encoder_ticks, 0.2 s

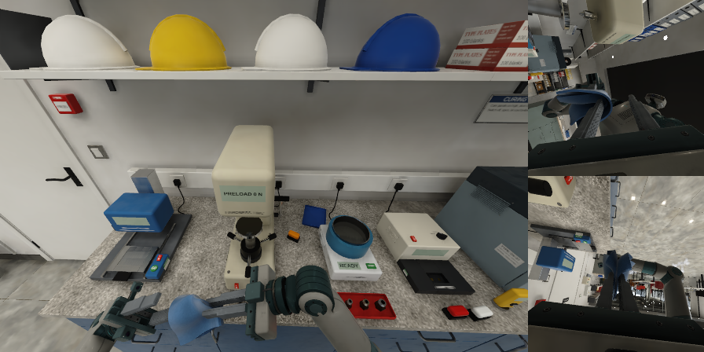R joints 13 11 -43 142 51 -81 163, 311 139 1151, 0 90 -44, -100 0 0, 12. L joints -21 29 6 108 154 -89 -4, 306 237 1173, 1 -82 58, 0 58 82, 60. Torso joints 915. Camera 141 4 1659, 83 2 -56, 3 -100 0
2196,2168,1560,3659,2634,1131,3901,12,1810,2375,2120,3271,3803,1039,2005,60,915

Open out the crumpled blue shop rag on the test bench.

2196,2168,1560,3659,2634,1130,3901,9,1815,2365,2110,3260,3791,1034,1996,60,915
